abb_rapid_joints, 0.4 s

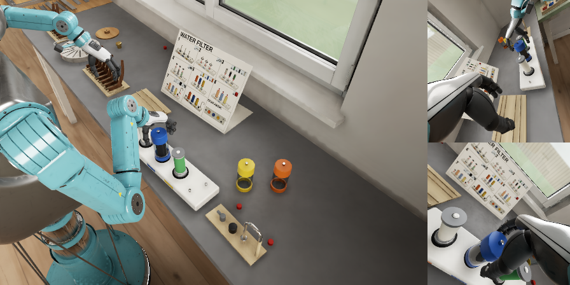R joints 19 12 -43 121 -9 -100 46, 407 -84 152, -1 -1 -100, 100 -8 0, 77, tips 15 0 124, 24 93 125, 6 93 125. L joints 73 73 -80 117 88 -47 -13, 422 252 234, 0 0 -100, -58 82 0, 62, tips 15 -8 125, 24 -85 126, 6 -85 126. Torso joints 383. Base. Camera 2 -773 948, 48 49 -73, 71 -70 0
T_ROB_R: MoveAbsJ [19.4,11.5,-42.9,121.1,-9.0,-100.0,46.1], vmax, fine, tool0;
T_ROB_R: g_MoveTo 77.1;
T_ROB_R: Set_thumb [15.1,0.5,124.3];
T_ROB_R: Set_index [23.7,92.5,125.3];
T_ROB_R: Set_middle [6.5,92.6,125.2];
T_ROB_L: MoveAbsJ [73.3,72.7,-80.5,117.4,87.5,-47.2,-13.5], vmax, fine, tool0;
T_ROB_L: g_MoveTo 62.5;
T_ROB_L: Set_thumb [14.7,-7.9,124.7];
T_ROB_L: Set_index [24.0,-85.5,125.6];
T_ROB_L: Set_middle [6.3,-85.3,125.8];
Set_torso [383.1];
Set_base [0.0,0.0,0.0];

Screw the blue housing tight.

T_ROB_R: MoveAbsJ [21.7,21.7,-40.2,122.7,14.3,-85.9,26.0], vmax, fine, tool0;
T_ROB_R: g_MoveTo 77.6;
T_ROB_R: Set_thumb [15.3,0.1,124.2];
T_ROB_R: Set_index [23.6,93.0,125.4];
T_ROB_R: Set_middle [6.5,92.8,125.2];
T_ROB_L: Set_thumb [14.8,-8.0,124.7];
T_ROB_L: Set_index [23.8,-86.1,125.6];
T_ROB_L: Set_middle [6.3,-85.5,125.8];
Set_base [0.1,-0.1,0.0];
